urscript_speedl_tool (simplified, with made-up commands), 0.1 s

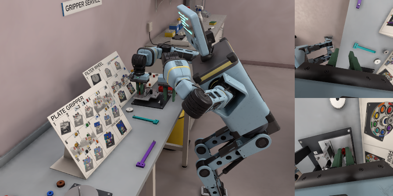R -56 763 1631, 0 100 0, -94 0 34, 11. L 104 656 1322, 1 100 -1, -94 1 34, 32. Base. Camera 828, -1 44 90, 100 1 0

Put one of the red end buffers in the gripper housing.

right: speedl(in_tool([0.000, 0.000, 0.000, 0.00, 0.00, 0.00]), a=5)
right: rq_move(255)
left: speedl(in_tool([0.000, 0.000, 0.000, 0.00, 0.00, 0.00]), a=5)
left: rq_move(180)
set_base([0.000, 0.000, 0.00])
